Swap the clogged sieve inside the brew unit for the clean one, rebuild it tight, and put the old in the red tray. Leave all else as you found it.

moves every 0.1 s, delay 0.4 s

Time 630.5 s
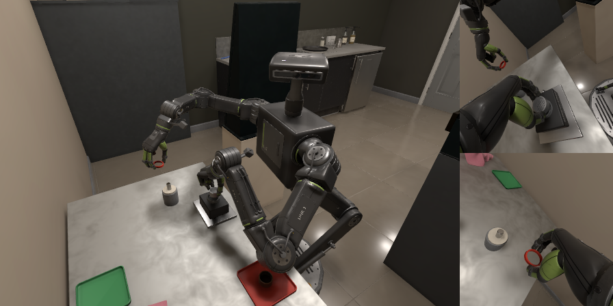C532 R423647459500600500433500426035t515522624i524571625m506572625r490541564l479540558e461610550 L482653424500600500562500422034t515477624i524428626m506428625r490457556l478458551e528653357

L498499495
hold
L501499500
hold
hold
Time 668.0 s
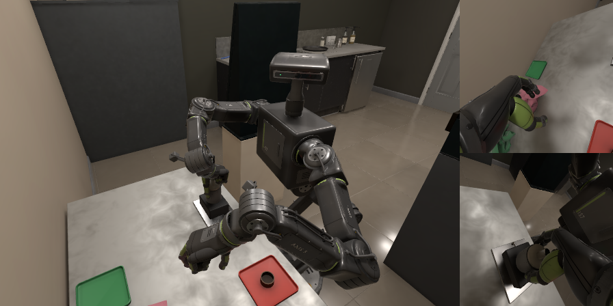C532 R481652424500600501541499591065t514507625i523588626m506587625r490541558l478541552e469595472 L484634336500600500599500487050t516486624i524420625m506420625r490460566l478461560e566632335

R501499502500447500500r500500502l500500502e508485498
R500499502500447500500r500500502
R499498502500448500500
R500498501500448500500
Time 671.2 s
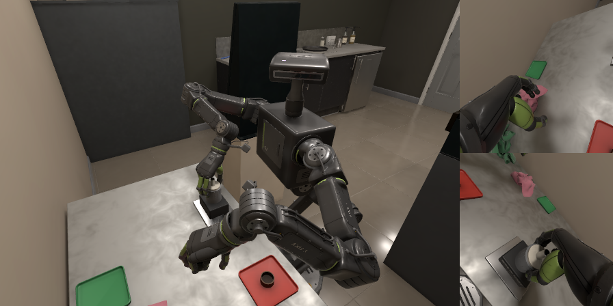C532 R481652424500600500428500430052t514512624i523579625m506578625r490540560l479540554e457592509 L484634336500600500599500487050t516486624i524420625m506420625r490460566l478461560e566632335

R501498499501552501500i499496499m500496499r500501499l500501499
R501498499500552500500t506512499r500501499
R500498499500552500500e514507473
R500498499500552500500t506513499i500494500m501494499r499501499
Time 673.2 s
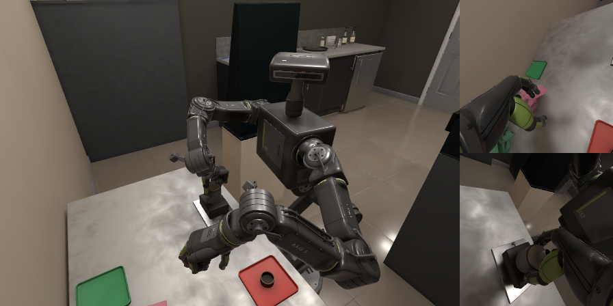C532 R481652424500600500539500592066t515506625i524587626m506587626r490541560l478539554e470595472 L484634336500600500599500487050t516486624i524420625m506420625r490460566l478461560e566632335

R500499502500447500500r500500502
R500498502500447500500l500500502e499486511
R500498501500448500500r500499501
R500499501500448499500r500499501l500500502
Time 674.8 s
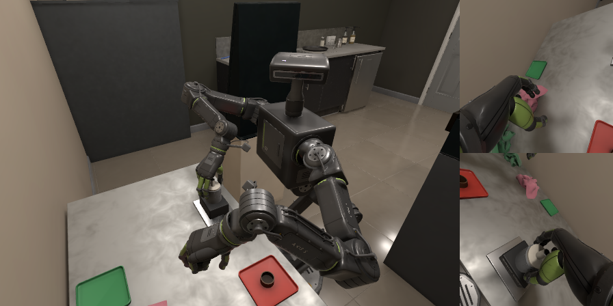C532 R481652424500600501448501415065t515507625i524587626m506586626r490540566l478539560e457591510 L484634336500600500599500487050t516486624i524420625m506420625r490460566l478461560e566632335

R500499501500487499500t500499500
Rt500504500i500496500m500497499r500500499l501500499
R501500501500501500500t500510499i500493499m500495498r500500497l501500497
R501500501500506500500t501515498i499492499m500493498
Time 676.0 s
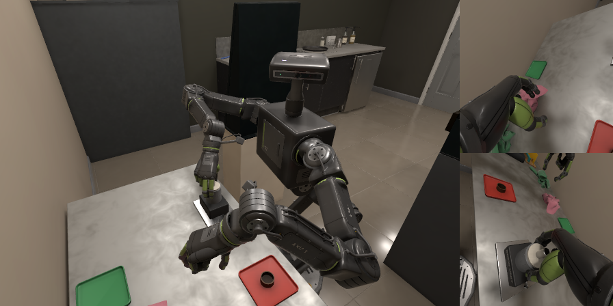C532 R480652424501600500471500404052t514513624i524580625m506578625r490540561l479540555e456597519 L484634336500600500599500487050t516486624i524420625m506420625r490460566l478461560e566632335

R501498500500554501500t504514499i499494500m500494499r500501498l500501499
R501498499500554501500i500495500e522490451
R501498499500554501500t505513499m500495499r500501499l500501499
R501498499500554501500t506513499r500501499l500501499
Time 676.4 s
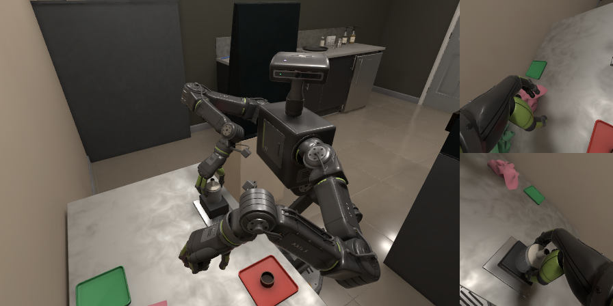C532 R481653424501600500414501450052t513512624i524579625m506578625r490541558l479540553e459590503 L484634336500600500599500487050t516486624i524420625m506420625r490460566l478461560e566632335

R501498499500554500500i499495499
R500498499500554500500r499502499
R500498499500554501500t507511499e512504479
R500498499500554501500e511500484
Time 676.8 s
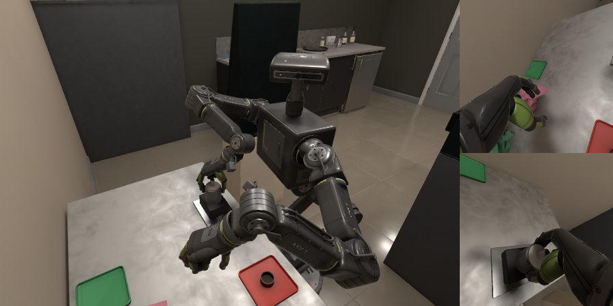C532 R481653424500600500404500528052t513512624i524579626m506578625r490542557l478541551e466587483 L484634336500600500599500487050t516486624i524420625m506420625r490460566l478461560e565632335

R500498500500554500500t506512499
R499498500500550500500t506512499i500493499m500492498e501506496
R500498500500533500500t507513499
R501498501499516499500m499490498
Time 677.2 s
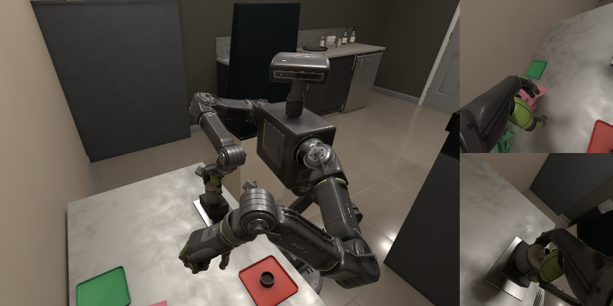C532 R482653424500600500454500589052t514513624i523580625m506579626r490543556l478542551e471591472 L484634336500600500599500487050t516486624i524420625m506420625r490460566l478461560e565632335

R502498501499506499500i498494500m499489498
hold
R502499500t507513499m500491498
hold
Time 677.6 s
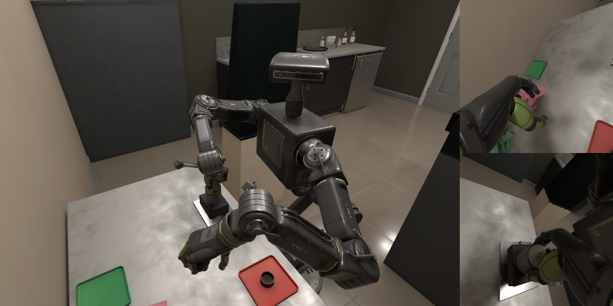C532 R481653424499600501511500599052t514513624i525579625m506581626r489543556l478542551e472592470 L484634336500600500599500487050t516486624i524420625m506420625r490460566l478461560e565632335

R501499501500502500500t507516498i497492499m500489498r500500501
Rt507526495i497486498m499484496r500499501l501500501
R501499500500503500500t508532493i497483497m499482495
R501499501500504500500t508533492i498483497m499481495
R501499501499504500500i498482497r500501499
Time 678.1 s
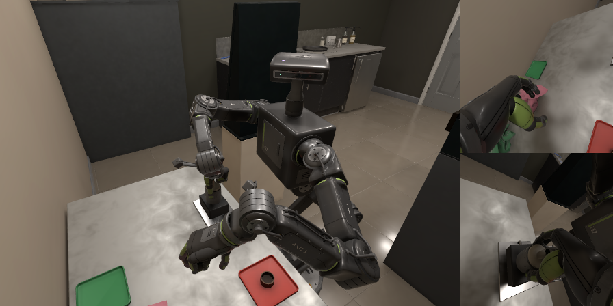C532 R481653424500600500514500599052t514513624i524580626m507580626r489543556l478542551e472592470 L484634336500600500599500487050t516486624i524420625m506420625r490460566l478461560e566632335

R501499501499506499500t509533492l500500499e497506500
R501499501500510500500
R501499501500512500500
R501499501500512500500
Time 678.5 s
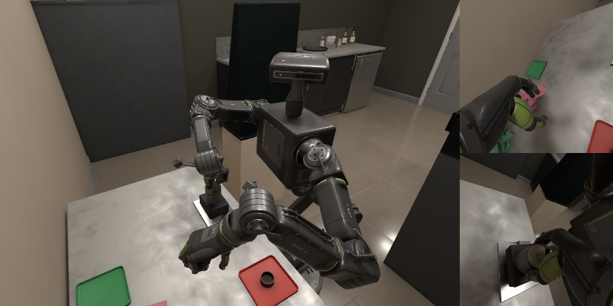C532 R481653424499600501517499599051t514513624i524579625m507579626r490542557l478542552e472593470 L484634336500600500599500487050t516486624i524420625m506420625r490460566l478461560e566632335

Rt512533492
hold
Rt515533492
hold
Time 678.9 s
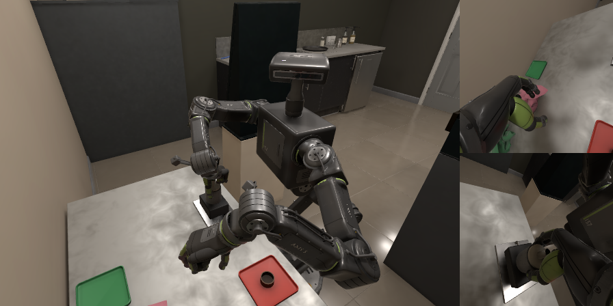C532 R481653424500600501530499595051t511514624i525579625m507580626r490543556l478542551e471594471 L484634336500600500599500487050t516486624i524420625m506420625r490460566l478461560e566632335

hold
Rt511523496i497488498m499486497
R501498501499501500500t503507500i499497500m500496500
R501498501499500500500t500499500i500501500m500501500
R501498501500499500500t500497500i500503500m500503500
Rt500494500i500505500m500505500
R500496501t502484499i499517499m499517499r500500503l500499501
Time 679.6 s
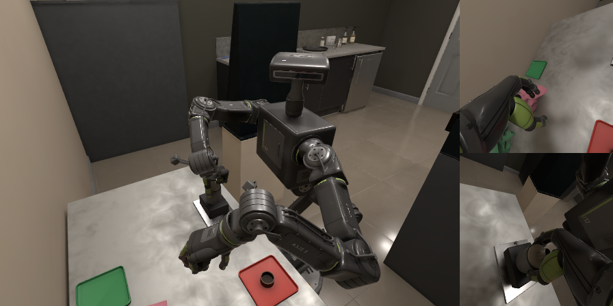C532 R481653424500600501531499595051t512513624i525579625m507580626r490543556l478542551e471594471 L484634336500600500599500487050t516486624i524420625m506420625r490460566l478461560e566632335

R500487501t503488500i499513500m499512500r500498506l501498505
R500476502t503493500i499507500m499507499r500496505l500499504e509479500
R501463502t502500500i499500500r500498505l501499506e519461499
R501454502r500501503e528452499
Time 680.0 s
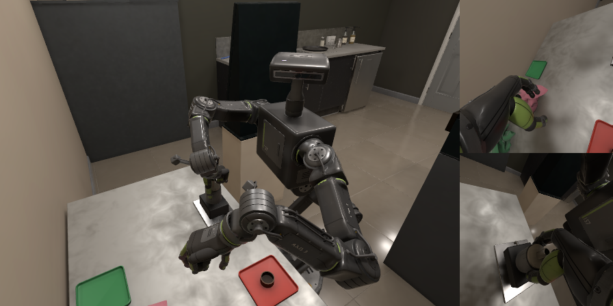C532 R482652424500600500529500596061t511508624i525584626m507585626r490543556l478542551e471594471 L484634336500600500599500487050t516486624i524420625m506420625r490460566l478461560e566632335

R497454508500498500500r500501503l501499504e530452504
R492461515499495500500r500500502l500500502e526458509
R488473521500485499500l500500501e515470515
R486485525500474499500r500499501e501483520
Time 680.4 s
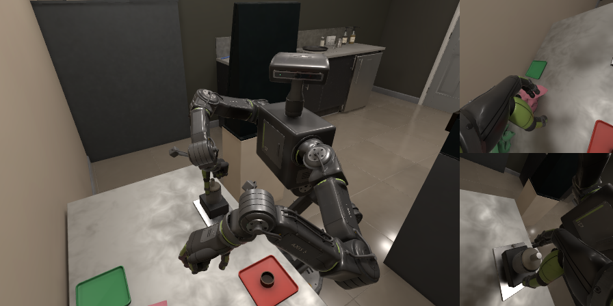C532 R481643424500600500530500596082t515498624i524595625m506595625r490540562l478540556e475585471 L484634336500600500599500487050t516486624i524420625m506420625r490460566l478461560e566632335

R484493529500469500500e488492528
R482497532500469501500e486493533
R481498533500469501500e496485535
R481499534500469500500e499484539
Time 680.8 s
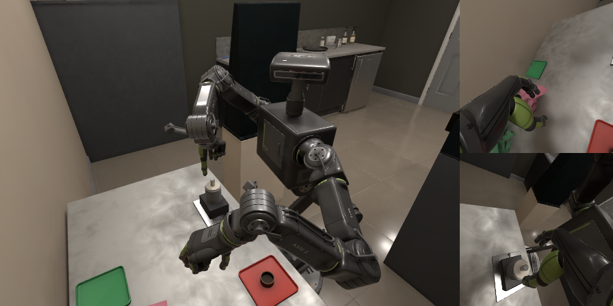C532 R478626429500600500519500598081t515499624i524594625m506595625r490541565l478539559e485566476 L484634336500600500599500487050t516486624i524420625m506420625r490460566l478461560e566632335

R482499535501469500500
R482499534500470500500
R483499529500474500500e500493541
R486499524500479500500e506492533
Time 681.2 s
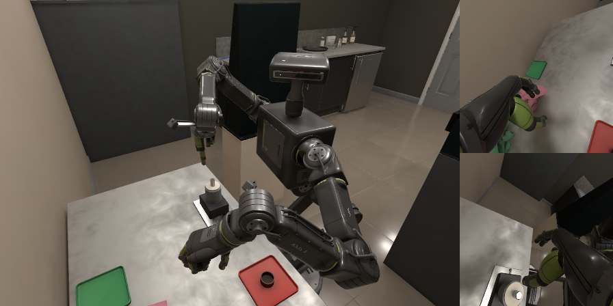C532 R470625442500600500472500596081t515499624i524594625m506595625r490540566l479539559e481561491 L484634336500600500599500487050t516486624i524420625m506420625r490460566l478461560e566632335

R492499516500486500500
R496499509500492500500
R499499504
R500499502500499501500
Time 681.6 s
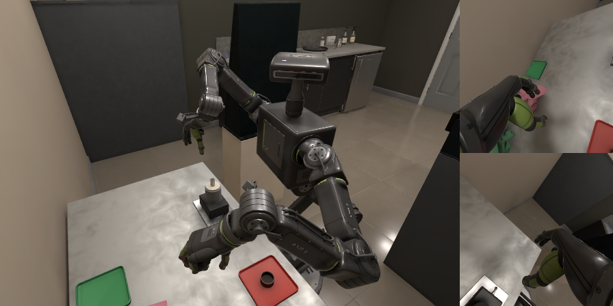C532 R462625456500600500433500574081t515499624i524594625m506595625r490540566l479539559e479558511 L484634336500600500599500487050t516486624i524420625m506420625r490460566l478461560e566632335

hold
hold
hold
hold
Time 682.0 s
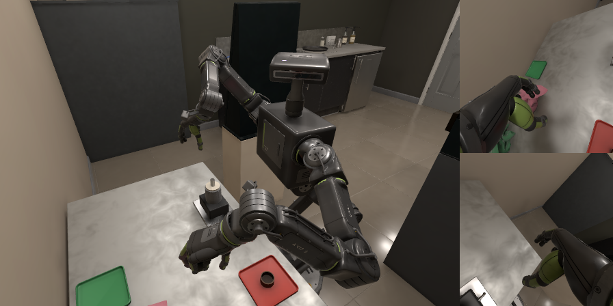C532 R459625460500600500423500563081t515499624i524594625m506595625r490540566l479539559e479557518 L484634336500600500599500487050t516486624i524420625m506420625r490460566l478461560e566632335

hold
hold
hold
hold
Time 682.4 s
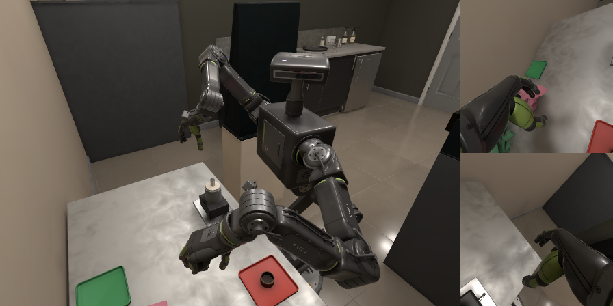C532 R459625460500600500422500563081t515499624i524594625m506595625r490540566l479539559e479557519 L484634336500600500599500487050t516486624i524420625m506420625r490460566l478461560e566632335

hold
hold
hold
hold
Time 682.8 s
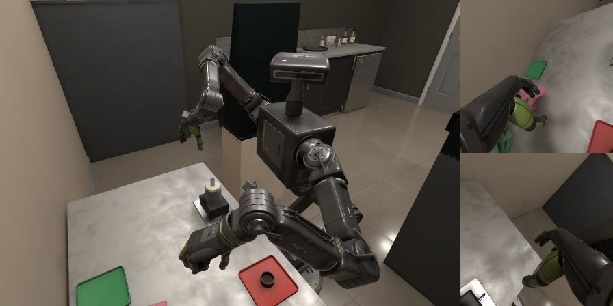C532 R459625460500600500423500563081t515499624i524594625m506595625r490540566l479539559e479557519 L484634336500600500599500487050t516486624i524420625m506420625r490460566l478461560e566632335

done
